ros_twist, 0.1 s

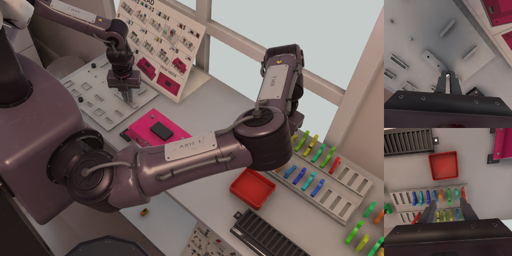R 570 -309 184, 0 0 -100, -1 100 0, 55. L 465 243 31, 0 -1 -100, 65 -76 1, 8. Base. Camera -73 -594 1038, 46 44 -77, 69 -73 0

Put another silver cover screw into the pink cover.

right_twist: {linear: {x: 0.000, y: 0.000, z: 0.000}, angular: {x: 0.00, y: 0.00, z: 0.00}}
right_gripper: {position: 0.055}
left_twist: {linear: {x: -0.028, y: -0.041, z: 0.122}, angular: {x: 0.00, y: 0.01, z: 0.26}}
left_gripper: {position: 0.000}
cmd_vel: {linear: {x: 0.000, y: 0.000}, angular: {z: 0.00}}
